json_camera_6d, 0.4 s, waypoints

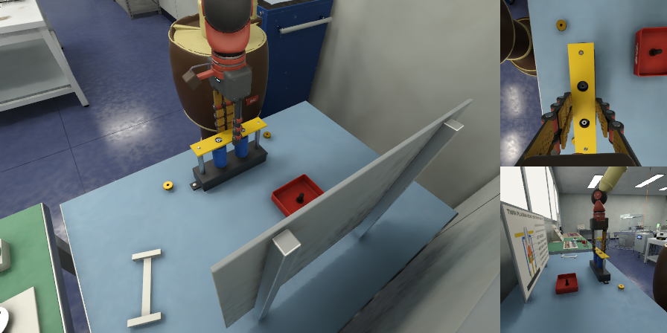R -49 -87 610, -4 64 77, 57 65 -51, 39. Camera 1377, 4 -64 -76
{"arm": {"position": [-0.049, -0.087, 0.610], "rotation": [0.820, -0.417, 0.392, 0.571, 0.647, -0.506], "gripper": 0.039}}

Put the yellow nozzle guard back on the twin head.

{"arm": {"position": [-0.050, -0.081, 0.618], "rotation": [0.819, -0.417, 0.394, 0.572, 0.645, -0.507], "gripper": 0.030}}
